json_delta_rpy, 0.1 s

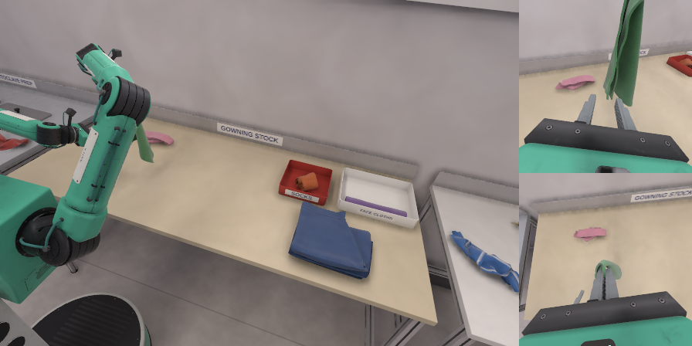R 635 -38 419, 52 5 -85, 8 -100 0, 3. L 573 47 254, 85 -35 -39, -43 -89 -14, 36. Base. Camera -243 -822 901, 76 17 -62, 27 -96 7

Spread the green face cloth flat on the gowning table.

{}
